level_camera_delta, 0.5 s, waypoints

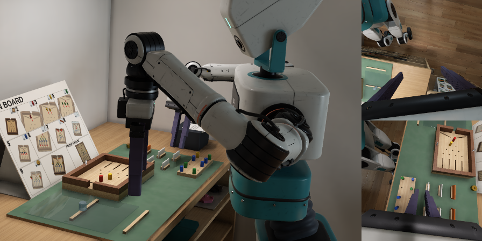R 30 641 1956, -15 92 -36, -93 0 37, 20. L -57 444 1134, 0 100 0, -2 0 -100, 128. Base. Camera 733, 2 27 96, 100 -7 0

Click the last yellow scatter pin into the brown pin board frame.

R576512577500500499500 L500500500 B500500500
